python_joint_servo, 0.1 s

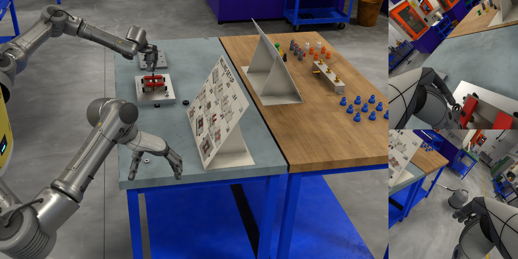R joints 57 74 -25 110 -109 91 -138, 580 -300 261, 0 0 -100, 100 0 0, 104, tips 9 -10 133, 25 112 135, 7 113 135, -11 113 131. L joints 72 87 -92 86 60 -60 92, 649 688 101, 1 1 -100, -49 -87 -1, 4, tips 17 -36 122, 19 -65 124, 7 -49 68, -12 -47 60. Torso joints 701. Base. Camera 530 -1290 1035, 13 83 -54, 99 -16 0
right.servo_j([0.988, 1.292, -0.429, 1.927, -1.899, 1.585, -2.406])
right.gripper.move(0.104)
right.move_thumb(0.009, -0.010, 0.133)
right.move_index(0.025, 0.112, 0.135)
right.move_middle(0.007, 0.113, 0.135)
right.move_ring(-0.011, 0.113, 0.131)
left.servo_j([1.251, 1.514, -1.612, 1.506, 1.052, -1.044, 1.597])
left.gripper.move(0.004)
left.move_thumb(0.017, -0.036, 0.122)
left.move_index(0.019, -0.065, 0.124)
left.move_middle(0.007, -0.049, 0.068)
left.move_ring(-0.012, -0.047, 0.060)
torso.move(0.701)
base.move(0.000, 0.000, 0.000)

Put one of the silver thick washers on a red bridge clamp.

left.servo_j([1.250, 1.514, -1.612, 1.507, 1.049, -1.044, 1.601])
left.gripper.move(0.000)
left.move_thumb(0.016, -0.041, 0.121)
left.move_index(0.019, -0.059, 0.121)
left.move_middle(0.007, -0.049, 0.069)
left.move_ring(-0.011, -0.047, 0.060)
